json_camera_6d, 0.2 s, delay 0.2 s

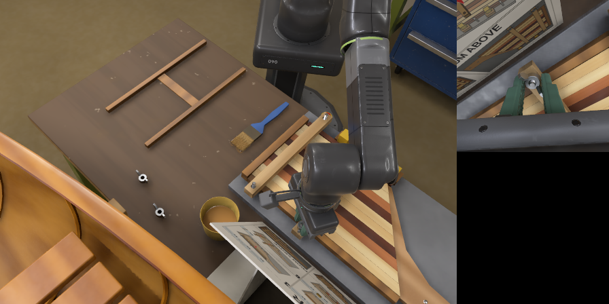R 148 142 825, -2 52 85, -27 -82 50, 21. Base. Camera 846, 2 -53 -85
{"arm": {"position": [0.148, 0.142, 0.825], "rotation": [-0.961, 0.225, -0.159, -0.274, -0.823, 0.498], "gripper": 0.021}, "base": [0.000, 0.000, 0.000]}

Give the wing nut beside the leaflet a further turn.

{"arm": {"position": [0.148, 0.142, 0.825], "rotation": [-0.967, 0.206, -0.148, -0.253, -0.827, 0.502], "gripper": 0.015}, "base": [0.000, 0.000, 0.000]}
